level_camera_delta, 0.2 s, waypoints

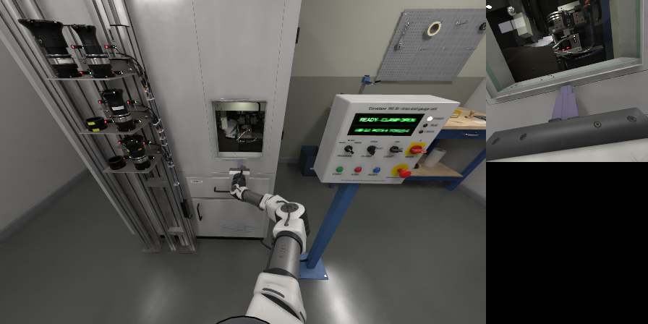R -17 555 799, 2 -10 99, 100 2 -2, 0. Base. Head 0 34. Camera 620, 0 57 82, 100 0 0

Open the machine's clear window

R500497509500500500501 B500500500
